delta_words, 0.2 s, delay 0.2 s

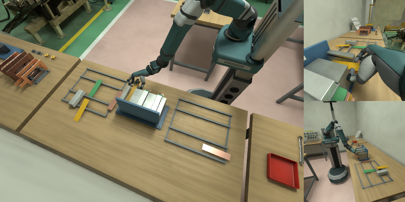R -113 748 523, -31 70 -64, -93 -8 36, 15, tips 17 26 107, 17 66 108, 6 45 63. Base. Camera 842, -1 87 50, 100 1 0

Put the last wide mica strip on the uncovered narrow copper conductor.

R right 1 down 7 tipaway 2 ccw 1 tipright 1 close 15t500503498i501494498m500500500
